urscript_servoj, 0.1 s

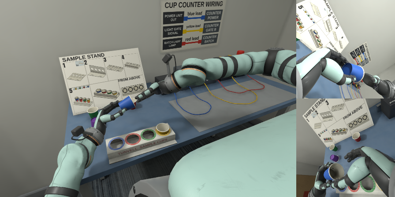R joints 81 50 -69 120 -148 53 -38, 483 55 183, -1 95 -30, 82 -17 -55, 67, tips 13 0 104, 18 79 105, 4 80 105. L joints 14 32 -12 111 131 -29 24, 482 120 164, 1 -95 30, -100 -1 0, 31, tips 13 -16 105, 17 -60 105, 4 -60 105. Torso joints 213. Base. Camera 53 185 444, 80 -31 -51, -38 -93 -4
servoj([1.4063, 0.8811, -1.2007, 2.0908, -2.5882, 0.9297, -0.6697]) # right
rq_move(42) # right
set_thumb([0.013, 0.000, 0.104]) # right
set_index([0.018, 0.079, 0.105]) # right
set_middle([0.004, 0.080, 0.105]) # right
servoj([0.2416, 0.5627, -0.2117, 1.9383, 2.2909, -0.4975, 0.4217]) # left
rq_move(156) # left
set_thumb([0.013, -0.016, 0.105]) # left
set_index([0.017, -0.060, 0.105]) # left
set_middle([0.004, -0.060, 0.105]) # left
set_torso([0.213])
set_base([0.000, 0.000, 0.0000])

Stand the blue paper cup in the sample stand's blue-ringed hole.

servoj([1.4107, 0.8487, -1.2062, 2.0736, -2.6104, 0.9435, -0.6609]) # right
rq_move(56) # right
set_thumb([0.013, 0.003, 0.104]) # right
set_index([0.018, 0.077, 0.105]) # right
set_middle([0.004, 0.078, 0.105]) # right
rq_move(202) # left
set_thumb([0.013, -0.020, 0.104]) # left
set_index([0.017, -0.057, 0.105]) # left
set_middle([0.004, -0.059, 0.105]) # left
